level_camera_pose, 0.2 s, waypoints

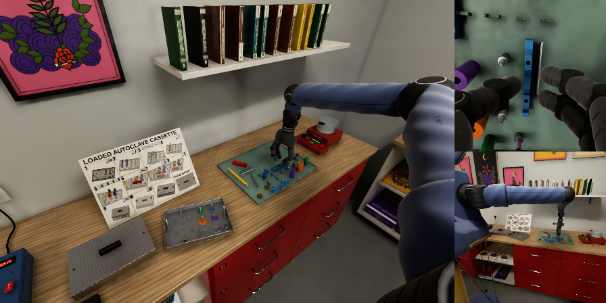R 282 680 867, -3 100 4, -60 -5 80, 19, tips 0 -22 177, 15 20 178, -15 20 178. Base. Camera 754, 0 59 81, 100 0 0
R570670467497600504440495580019t500500500i500500500m500500500 B500500500

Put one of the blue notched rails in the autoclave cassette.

R571675466497600503440495580020t500499500
